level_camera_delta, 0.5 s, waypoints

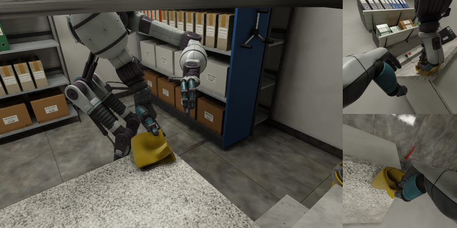R -63 418 622, 43 26 -86, 14 93 35, 1, tips 25 45 154, 29 65 156, 6 66 156. L 50 393 754, -4 67 -74, 3 74 67, 67, tips 21 -14 153, 30 -102 155, 6 -102 154. Camera 1339, -2 48 87, 100 3 0

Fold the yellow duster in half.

R491521525493500515499t500534486i499474489m501489494 L500500500500500500499t500500500i500500499m500500500
